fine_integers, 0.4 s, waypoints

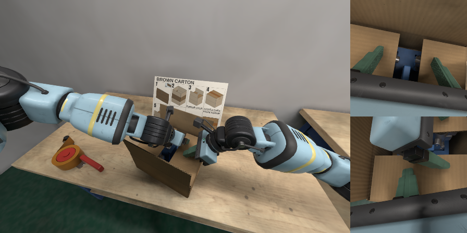R 436 -44 924, 15 61 -77, 97 -26 -1, 0. L 527 -6 916, 54 -30 -79, -50 -87 -1, 97. Base. Head 0 41. Camera 195 1 1327, 75 0 -66, 0 -100 0
43565,-4423,92356,-20819,-15872,-7303,0,52709,-568,91561,27300,-7333,9424,9736,0,0,0,18,7229

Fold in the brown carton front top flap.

43117,-9710,98660,-19223,-16330,-7678,32,52608,-623,91369,27272,-7343,9291,9724,13,10,-3,25,7227
